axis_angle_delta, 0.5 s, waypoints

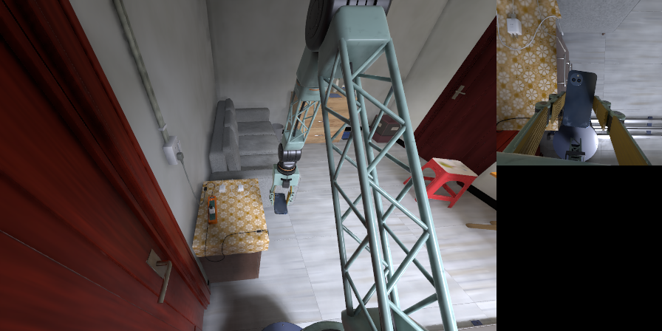R 675 26 883, 0 -1 -100, -5 -100 1, 72. Base. Camera 67 211 1644, 77 0 -63, 0 -100 0

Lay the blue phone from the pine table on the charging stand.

position: 0.0 0.0 0.1; rotation: 0.74 -0.67 0.09 0.4; gripper: 6.2
base: -0.7 9.4 5.7
